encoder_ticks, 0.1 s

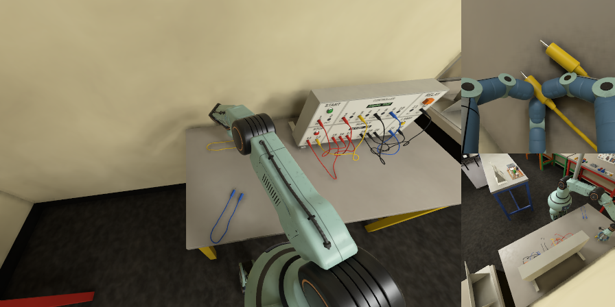R joints -13 76 46 -37 65 -62, 661 27 8, 4 -53 -85, -7 84 -53, 11, tips 0 -14 131, 12 6 132, -12 5 132. Torso joints 320. Base. Head -9 54. Camera 40 199 762, 58 -9 -81, -15 -99 0
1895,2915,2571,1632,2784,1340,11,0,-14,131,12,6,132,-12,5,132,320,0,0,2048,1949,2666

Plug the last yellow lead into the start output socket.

1894,2901,2582,1633,2787,1339,0,0,-14,131,9,5,130,-8,5,130,320,0,0,2048,1951,2666
